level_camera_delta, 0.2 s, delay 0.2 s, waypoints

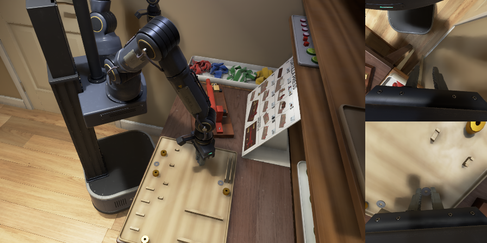R 97 823 627, 0 100 1, -42 -1 91, 20. L -124 663 1303, 0 100 0, -40 0 92, 30. Base. Camera 1601, 2 70 71, 100 -3 0

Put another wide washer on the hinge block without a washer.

R500460501499500500480 L500500500499501500500 B500500500
